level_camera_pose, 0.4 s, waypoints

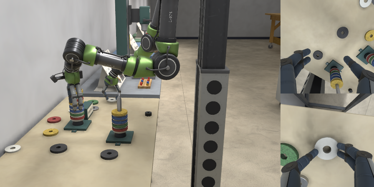R -195 601 1891, 0 100 0, 99 0 11, 46, tips 0 -31 145, 12 32 147, -12 32 147. L -275 390 1153, 0 100 0, -45 0 89, 84, tips 0 51 146, 12 -50 147, -12 -50 147. Base. Camera 631, 0 29 96, 100 1 0
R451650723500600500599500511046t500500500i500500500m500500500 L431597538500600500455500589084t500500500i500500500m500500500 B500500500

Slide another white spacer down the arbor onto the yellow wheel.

R451644722500600500599500512031t500512497i500489498m500490498 Lm500501500
